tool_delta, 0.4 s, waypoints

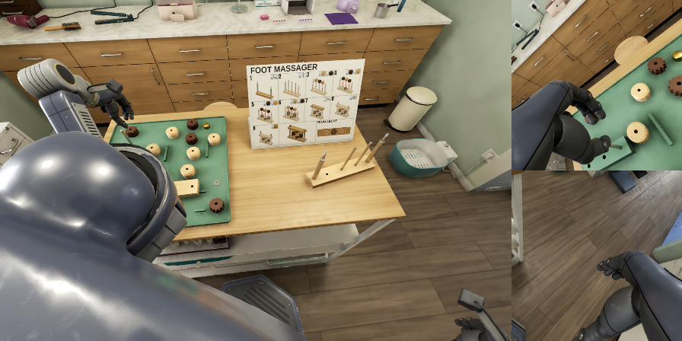R 410 558 -49, -19 98 -8, 91 21 35, 96, tips 15 -12 123, 21 106 124, 4 106 125, -13 107 122, -28 104 102. L -416 449 503, 1 100 0, 9 0 -100, 23, tips 15 -28 124, 24 -66 125, 6 -66 125, -9 -40 66, -21 -39 60. Base. Head 33 56. Camera 1497, 0 83 56, 100 0 0

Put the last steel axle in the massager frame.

R500500500500500500500 L453497516501499497500t500500500i500500500m500500500r500500500l500500499 B500500500 E500500
